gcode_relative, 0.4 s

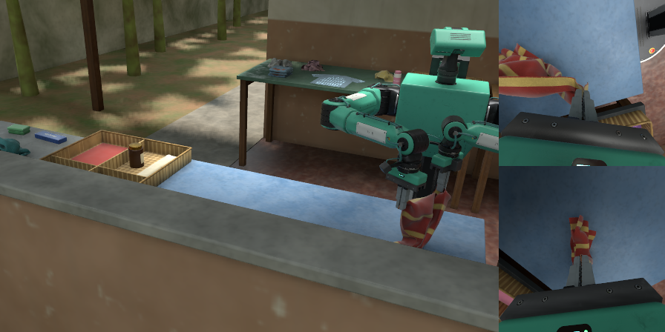R 700 -53 191, 1 0 -100, -50 -87 0, 3. L 510 54 189, 1 0 -100, -87 50 -1, 3. Base. Camera 2089 16 903, -84 -35 -41, -40 92 2

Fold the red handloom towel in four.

T1 G91 G1 X-26.1 Y-14.8 Z40.4 A-0.1 B0.4 C-8.5 S3.3
T2 G91 G1 X-7.9 Y12.8 Z39.5 A0.2 B-0.2 C-8.7 S3.2
